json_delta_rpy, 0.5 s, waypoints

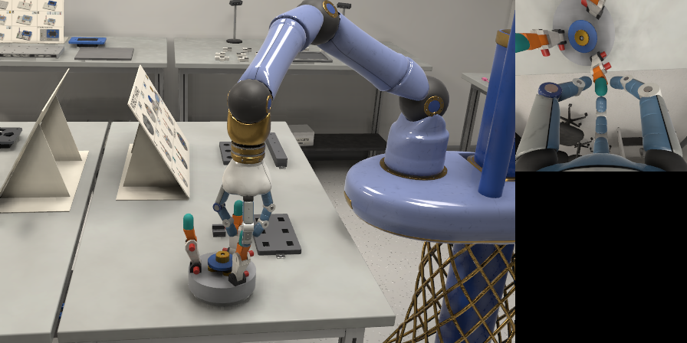R 509 311 988, -1 0 -100, -84 54 0, 33, tips 0 -25 146, 21 12 146, -21 12 146. Base. Camera 648 1281 1526, -15 -91 -39, -99 14 4

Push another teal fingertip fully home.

{"arm": {"position": {"x": 0.1, "y": -0.1, "z": -3.9}, "rotation": {"roll": 0.0, "pitch": -0.1, "yaw": 0.0}, "grip": 0.22, "thumb": {"thumb_x": 0.0, "thumb_y": 2.5, "thumb_z": 0.0}, "index": {"index_x": -1.9, "index_y": -0.9, "index_z": 0.0}, "middle": {"middle_x": 2.0, "middle_y": -1.4, "middle_z": 0.0}}, "base": {"forward": 0.2, "left": 0.0, "turn_left": 0.0}}
